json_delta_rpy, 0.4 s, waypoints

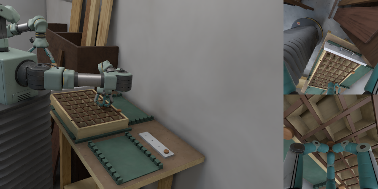R 450 -290 82, 0 0 -100, -2 100 0, 11, tips 0 -14 132, 12 7 133, -12 7 133. L 445 209 265, 0 0 -100, 89 45 0, 142, tips 0 109 127, 95 -55 129, -95 -55 129. Base. Camera -691 -1046 715, 85 38 -37, 44 -89 11

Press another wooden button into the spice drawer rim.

{"right": {"position": {"x": -0.7, "y": 0.1, "z": -3.9}, "thumb": {"thumb_x": 0.0, "thumb_y": 0.1, "thumb_z": 0.0}, "index": {"index_x": 0.3, "index_y": 0.1, "index_z": 0.2}, "middle": {"middle_x": -0.5, "middle_y": -0.4, "middle_z": -0.2}}, "left": {"position": {"x": 0.0, "y": 0.1, "z": 0.0}, "thumb": {"thumb_x": 0.0, "thumb_y": 0.1, "thumb_z": -0.1}, "index": {"index_x": 0.9, "index_y": -0.6, "index_z": -1.0}, "middle": {"middle_x": -0.9, "middle_y": -0.6, "middle_z": -1.0}}}
